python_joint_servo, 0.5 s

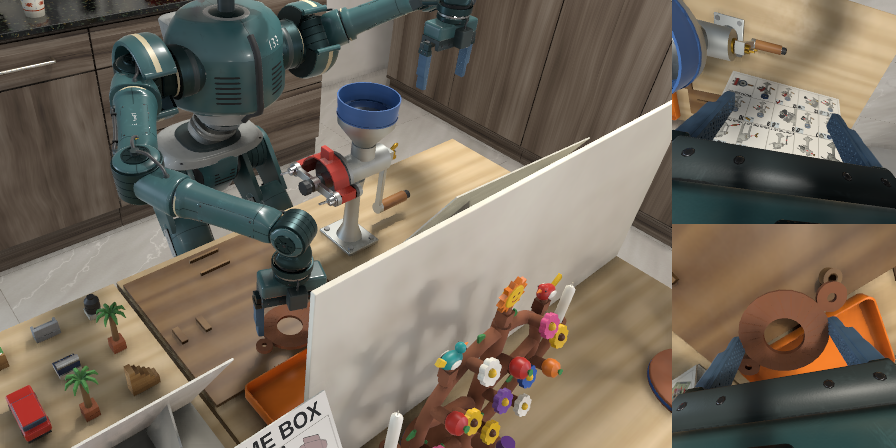R joints 84 29 -84 58 -96 90 -131, 600 -237 862, -1 0 -100, 35 94 0, 98. L joints 128 47 -97 88 116 -111 44, 441 264 1150, 0 0 -100, 0 100 0, 110. Torso joints 328. Base. Camera 1192 -697 1682, -58 54 -62, 64 77 7
right.servo_j([1.463, 0.511, -1.472, 1.014, -1.668, 1.569, -2.282])
right.gripper.move(0.098)
left.servo_j([2.235, 0.824, -1.695, 1.533, 2.020, -1.945, 0.769])
left.gripper.move(0.110)
torso.move(0.328)
base.move(0.000, 0.000, 0.000)

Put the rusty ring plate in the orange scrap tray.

right.servo_j([1.474, 0.392, -1.480, 0.774, -1.673, 1.555, -2.570])
right.gripper.move(0.090)
left.servo_j([2.234, 0.826, -1.695, 1.534, 2.021, -1.945, 0.768])
